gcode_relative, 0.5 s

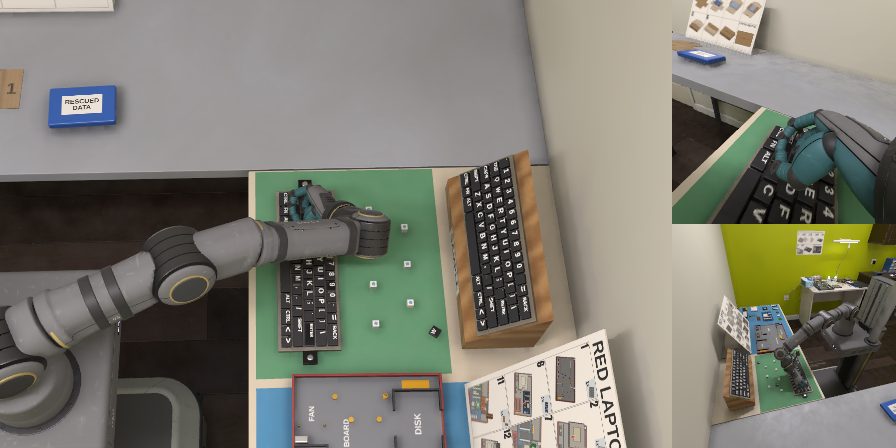R 459 309 14, -56 0 -83, 1 100 0, 0, tips 15 34 90, 19 42 91, 5 36 60. Base. Camera 451 -389 1443, 5 43 -90, 100 -4 4

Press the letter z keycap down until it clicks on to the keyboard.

G91 G1 X-0.9 Y-0.7 Z-5.2 A0.0 B0.0 C0.0 S0.5
M100 (index) 0.6 0.3 0.9
M100 (middle) 0.0 0.1 -4.5
